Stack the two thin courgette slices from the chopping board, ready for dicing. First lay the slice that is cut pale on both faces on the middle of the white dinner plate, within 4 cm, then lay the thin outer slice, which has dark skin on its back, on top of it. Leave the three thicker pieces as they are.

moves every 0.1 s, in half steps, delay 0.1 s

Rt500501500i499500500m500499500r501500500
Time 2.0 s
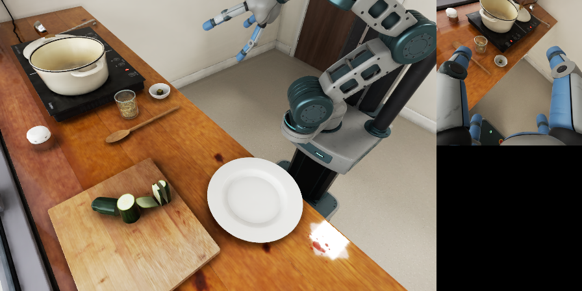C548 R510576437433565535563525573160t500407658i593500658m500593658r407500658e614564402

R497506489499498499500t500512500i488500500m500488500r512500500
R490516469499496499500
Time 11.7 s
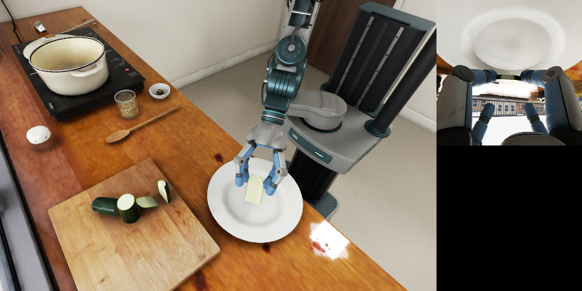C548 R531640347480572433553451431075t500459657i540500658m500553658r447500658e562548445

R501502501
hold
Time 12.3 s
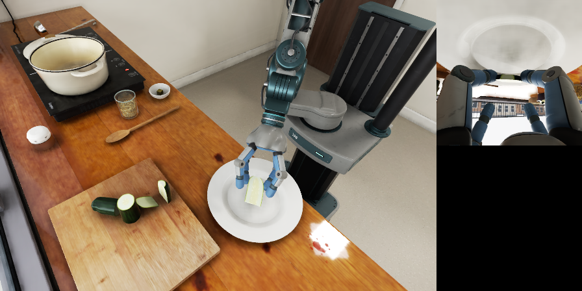C548 R531644347480573435552452430075t500459657i540500658m500553658r447500658e561548440

R500534497504500498500
R500526500
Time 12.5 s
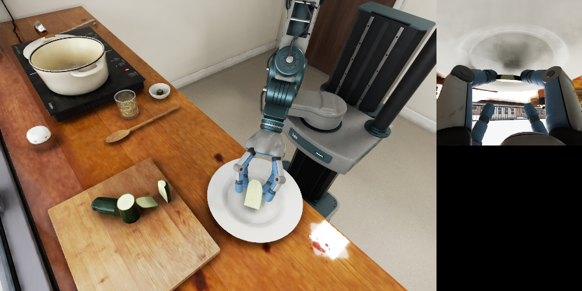C548 R531648346480574436552453429075t500459657i540500658m500553658r447500658e560548437

R499520501e494506486
Re496506496
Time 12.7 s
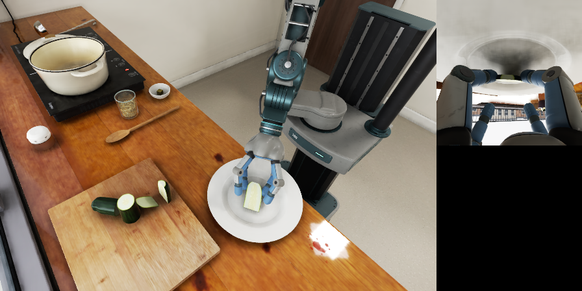C548 R531650346481574436552453429075t500459657i540500658m500553658r447500658e559548435

hold
R500500500
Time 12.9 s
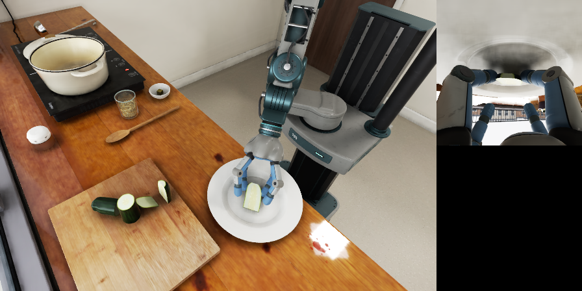C548 R531650347480574436552453429075t500459657i540500658m500553658r447500658e559549435

R501502499
hold
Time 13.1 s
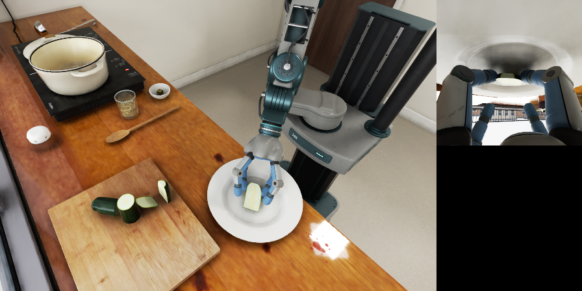C548 R531650347480574436552453429075t500459657i540500658m500553658r447500658e559549435

Rt500499500i498500500
R500498500t500499500i501500500
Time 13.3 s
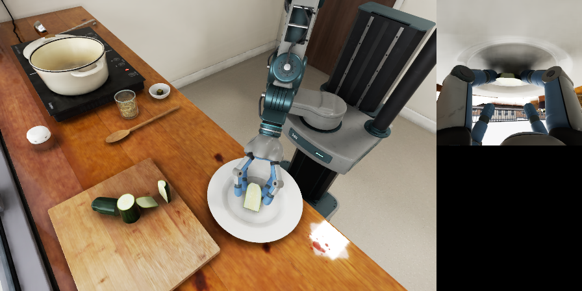C548 R531650347480574436552453429075t500459657i540500659m500553658r447500658e559549435

Rt500498500i502500500m500502500r498500500
R500498500t500497500i504500500m500505500r495500500
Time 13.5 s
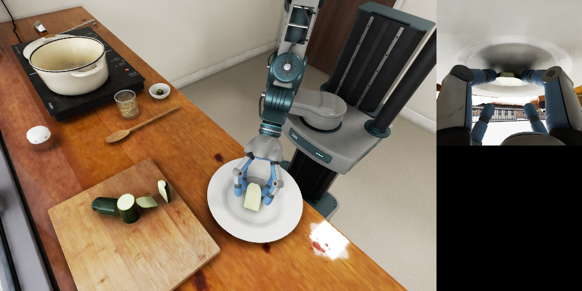C548 R531650347481574436552453429076t500458657i541500659m500553658r447500658e559549435

Rt500491500i511500499m500505500r495500500
Rm500501500r499500500
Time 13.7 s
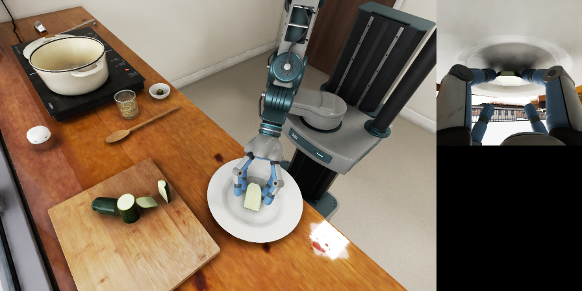C548 R531650347480574436552453429084t500454657i545500659m500557658r443500658e559549435

Rm500496500r504500500
Rt500497500i505500499m500494500r506500500
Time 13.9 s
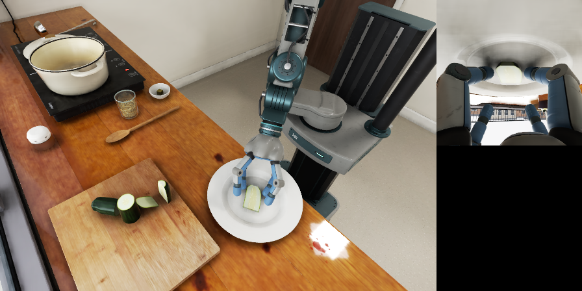C548 R531650346480574436552453429086t500451657i549500658m500556658r444500658e559549435

R500502500i505500500
R500500500t500497501
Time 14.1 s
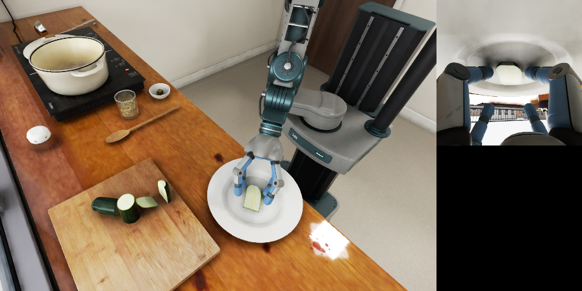C548 R531650346480574436552453429083t500450657i550500657m500552658r447500658e559549435

R499498501i504500500
R499494501r501500500e505504510
